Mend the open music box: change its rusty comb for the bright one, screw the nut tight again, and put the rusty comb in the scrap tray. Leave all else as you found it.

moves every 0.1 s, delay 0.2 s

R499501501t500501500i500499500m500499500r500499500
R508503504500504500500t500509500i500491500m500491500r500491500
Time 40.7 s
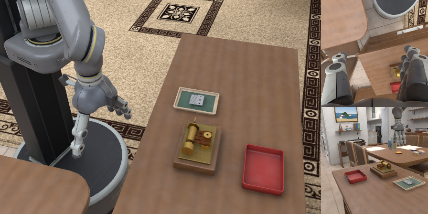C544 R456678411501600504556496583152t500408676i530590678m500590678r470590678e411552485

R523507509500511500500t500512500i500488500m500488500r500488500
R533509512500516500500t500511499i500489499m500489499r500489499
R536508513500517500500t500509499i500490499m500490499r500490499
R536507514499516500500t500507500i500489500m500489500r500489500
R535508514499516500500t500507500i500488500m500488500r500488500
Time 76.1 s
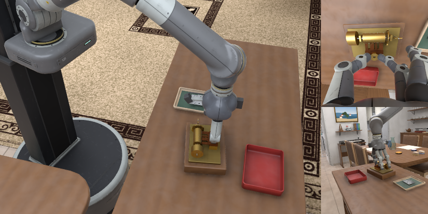C544 R541704431499600505518496598017t500478675i530594677m500519678r470595676e457587468

hold
R498498500499500500500
R498497501
hold
hold
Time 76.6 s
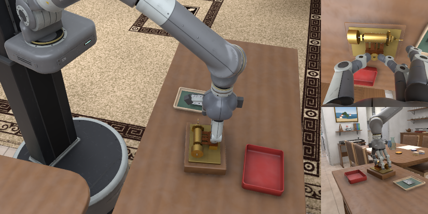C544 R541704431499600504513496599017t500478675i530594677m500519678r470595676e457587468

R499498500
hold
Rt500505498i500502499m500487495r500501499
Rt500503499i500503499m500487495r500502499
R498503499500502500500
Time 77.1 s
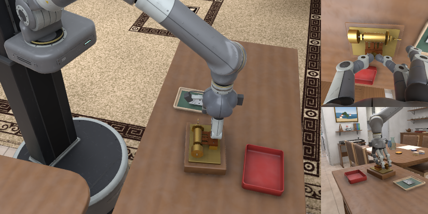C544 R541703431499600504513496599002t500487672i530594676m500512676r470595676e456586468

R498501499500508500500t500499501i500509495m500493497r500509496
R498499498500515500500t500491503i500517490m500505501r500517490
R499499499499517500500t500485504i500523485m500514502r500522486
R499499499499518500500t500483503i500519487m500515502r500520486
R499500502500523500500t500489502i500513490m500512502r500514489
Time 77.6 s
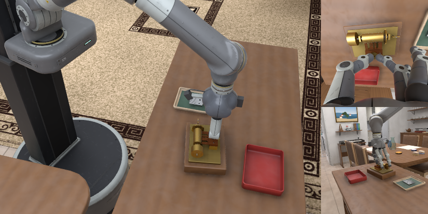C544 R540702430500600504531496595013t500481674i530611667m500517677r470611668e457586469

R499500502500530500500i500507494m500505501
R499500502500538500500m500501500
R499499501500544500500
R499499502500546500500
R499500501500546500500
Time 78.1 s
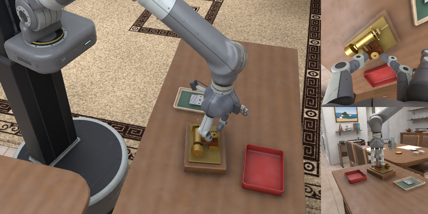C544 R540702431502600504582496558033t500470676i530624657m500527678r470624657e459585473

R499500501499547500500
R499500501499547500500
R499500502500546499500
R499501502500546499500
R499501501500547500500e516513511
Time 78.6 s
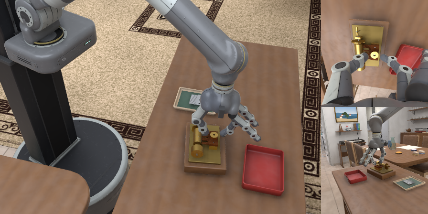C544 R539702433504600500596496471033t500470676i530624657m500527678r470624657e463584480

R499501501500547500500
R499500502500546500500
R498500501500546500500
R498501501500546500500
R499501501500547500500
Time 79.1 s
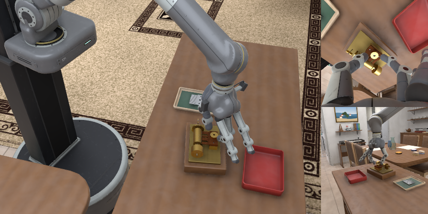C544 R540702434503600497544496410033t500470676i530624657m500527678r470624657e467585486

R499501501500547500500
R499500501499546500500
R499500502499546500500
R499501502500546500500
R498501501500547500500
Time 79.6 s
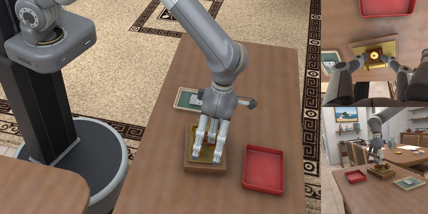C544 R542702434499600496448496415033t500470676i530624657m500527678r470624657e472588494

R499501500500547500500
R499500501500546500500
R498500501499546500500
R498500501499547500500
R499500501500546500500
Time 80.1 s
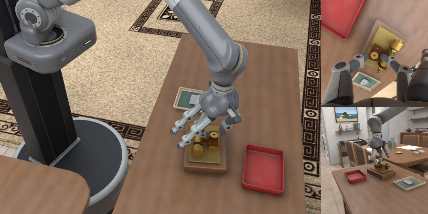C544 R543702433496600498402496480033t500470676i530624657m500527678r470624657e475591500

R499501501500539500500
R499501501500532500500
R498501501500525500500
R499500501500517500500
R499500501499508500500
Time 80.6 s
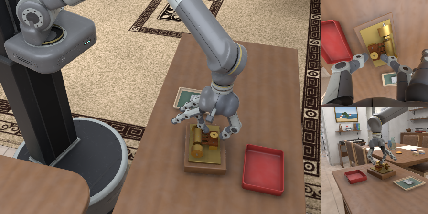C544 R543702432496600501416496553033t500470676i530624657m500527678r470624657e479596506

R499500501499502500500
R498501501500500500500
hold
hold
hold
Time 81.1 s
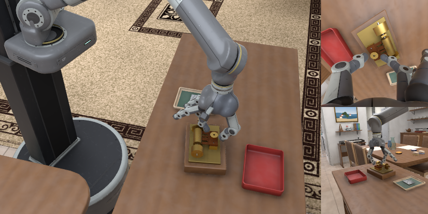C544 R543702431496600501422496563033t500470676i530624657m500527678r470624657e480597508

R499501501
R499503501
R499505501
R498505501
R498504501
R499503501
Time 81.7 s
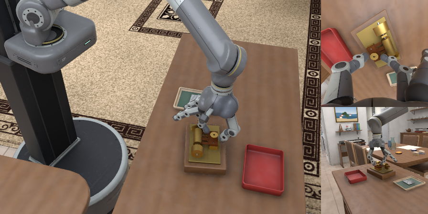C544 R543704431496600502422496563033t500470676i530624657m500527678r470624657e480597507

R499502501
hold
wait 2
Rt500506500m500495500
hold
Rm500495500
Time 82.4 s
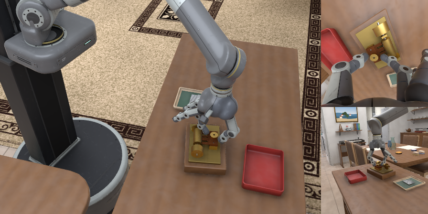C544 R542705431496600502422496563033t500470676i530624657m500527678r470624657e481598507

Rt500506500m500495500
Rt500500499m500495500
Rm500495500
Rt500504499m500497499
Rt500508498i500497503m500493497r500496504
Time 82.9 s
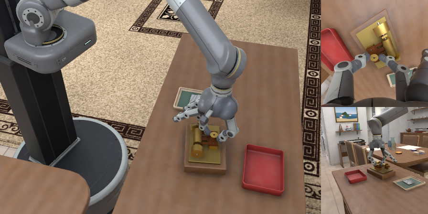C544 R542705431496600502422496563022t500475676i530624657m500520678r470624657e481598507

Rt500512497i500493506m500489495r500493506
Ri500493506m500488495r500493506
Ri500492506r500492506
Ri500492506r500492506
Ri500492506r500492506
Ri500492505r500492505
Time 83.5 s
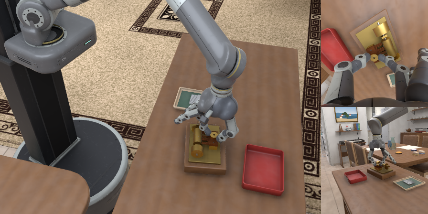C544 R542705431496600502422496563020t500477676i530616664m500520678r470616664e481598507

Ri500492505r500492505
Ri500492505r500492505
Ri500492505r500492505
Ri500492504r500492504
hold
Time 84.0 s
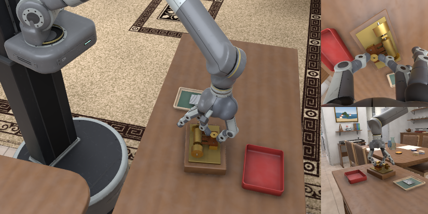C544 R542705431496600502422496563020t500477676i530606671m500520678r470606671e481598507

Ri500495502
Ri500496502r500496501
R499500501500499500500
R499499501500497500500
R499499501500495500500
R499499502500493500500
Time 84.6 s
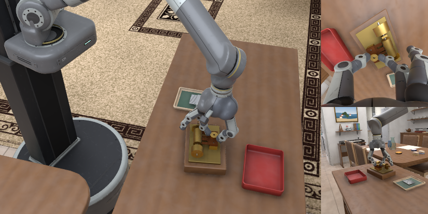C544 R542705431496600502422496562020t500477676i530595676m500520678r470595676e481598507

R499499502500490500500
R499499502500488499500
R499499502500487499500
R499500501500487500500
R499500501500487500500
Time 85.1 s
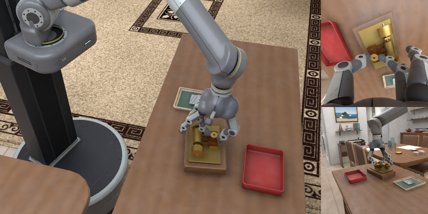C544 R543705432496600501413496549020t500477676i530595676m500520678r470594676e480597506

R499499502500487500500
R499499502499487500500
R499500502499487500500
R499500502500488500500
R499500502500490500500
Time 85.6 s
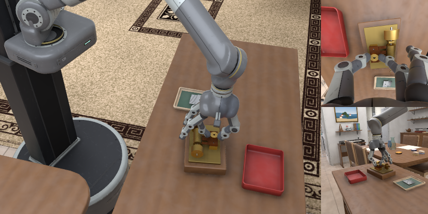C544 R543705432495600499403496523020t500477676i530595676m500520678r470594676e478595504

R499500502500492499500
R498500502500494499500
R499499502500497500500
hold
hold
